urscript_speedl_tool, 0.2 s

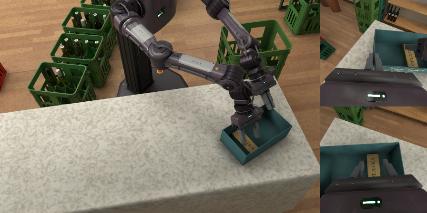R 309 1017 578, 25 82 -52, -84 -8 -53, 58. L 413 997 719, 41 64 -65, -85 0 -53, 4. Camera 1083, -4 81 59, 100 5 0

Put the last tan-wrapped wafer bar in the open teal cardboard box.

speedl(in_tool([0.115, 0.035, -0.194, 0.00, 0.00, 0.00]), a=5) # right
rq_move(121) # right
speedl(in_tool([-0.001, 0.001, -0.001, 0.00, 0.00, 0.00]), a=5) # left
rq_move(186) # left
